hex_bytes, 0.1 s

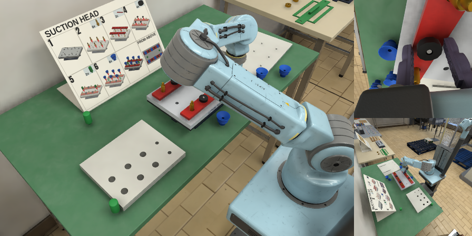R 184 665 790, -1 100 -1, -96 -1 26, 38. Base. Camera 769, 0 73 68, 100 0 0

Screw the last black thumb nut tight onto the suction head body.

7CE8067FB8057F6561799800800800
